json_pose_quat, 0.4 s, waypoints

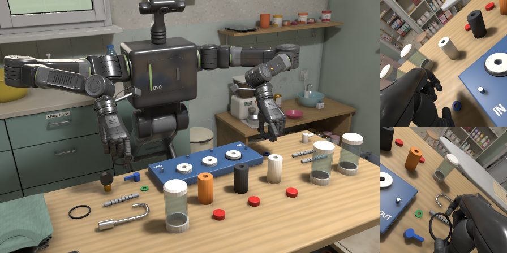R 483 -292 94, 0 1 -100, 100 5 0, 32, tips 15 15 111, 15 78 111, 6 45 63, -10 43 56, -22 42 51. L 505 202 61, 0 0 -100, -100 7 0, 21, tips 17 -22 107, 17 -72 108, 6 -44 74, -10 -40 66, -21 -39 60. Camera 1400 -473 576, -85 37 -39, 41 91 -3
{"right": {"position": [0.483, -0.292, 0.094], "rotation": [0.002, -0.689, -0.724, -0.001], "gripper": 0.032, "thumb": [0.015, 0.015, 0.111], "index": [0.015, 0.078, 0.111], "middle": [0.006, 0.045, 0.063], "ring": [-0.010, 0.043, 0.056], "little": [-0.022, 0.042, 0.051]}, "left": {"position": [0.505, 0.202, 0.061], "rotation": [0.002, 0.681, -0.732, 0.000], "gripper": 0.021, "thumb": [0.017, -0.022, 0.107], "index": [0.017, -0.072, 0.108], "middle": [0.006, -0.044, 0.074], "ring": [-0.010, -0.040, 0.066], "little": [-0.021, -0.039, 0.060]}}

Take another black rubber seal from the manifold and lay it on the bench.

{"right": {"position": [0.477, -0.377, 0.094], "rotation": [0.002, -0.692, -0.722, 0.000], "gripper": 0.017, "thumb": [0.015, 0.019, 0.110], "index": [0.015, 0.076, 0.111], "little": [-0.022, 0.042, 0.052]}, "left": {"position": [0.508, 0.173, 0.071], "rotation": [0.002, 0.684, -0.729, -0.001], "gripper": 0.025, "thumb": [0.017, -0.019, 0.107], "index": [0.017, -0.074, 0.108], "middle": [0.006, -0.044, 0.073], "ring": [-0.010, -0.041, 0.065]}}
